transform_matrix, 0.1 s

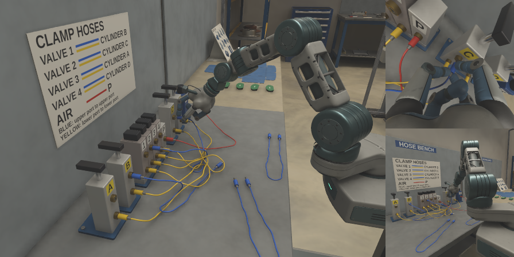R 688 -159 116, 62 -8 -78, -14 -99 0, 2, tips 0 -10 155, 29 0 158, 0 11 158, 23 0 99. Base. Camera 407 831 606, 22 -86 -46, -97 -24 -1
matrix: 0.777 -0.136 0.615 0.688 -0.109 -0.991 -0.082 -0.159 0.621 -0.003 -0.784 0.116; gripper: 0.002; thumb: 0.000 -0.010 0.155; index: 0.029 0.000 0.158; middle: 0.000 0.011 0.158; ring: 0.023 0.000 0.099
base: 0.000 0.000 0.000

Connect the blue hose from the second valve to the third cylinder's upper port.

matrix: 0.775 -0.133 0.618 0.693 -0.106 -0.991 -0.081 -0.159 0.623 -0.002 -0.782 0.116; gripper: 0.000; thumb: 0.000 -0.002 0.151; index: 0.027 0.000 0.158; middle: 0.000 -0.002 0.151
